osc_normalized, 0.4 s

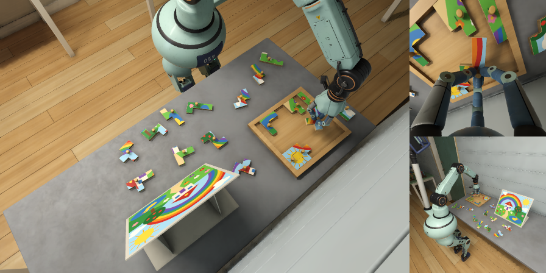R 569 86 87, 0 -1 -100, 89 46 0, 8, tips 0 -11 146, 12 7 146, -9 5 146. Base. Camera 679 -517 932, -34 25 -91, 63 78 -2

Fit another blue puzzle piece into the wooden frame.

[0.208, -0.082, 0.000, 0.000, -0.001, -0.462, 1.00, 0.000, 0.000, 0.000, 0.000, 0.000, 0.000, 0.000, 0.000, 0.000, 0.000, 0.000, 0.000]
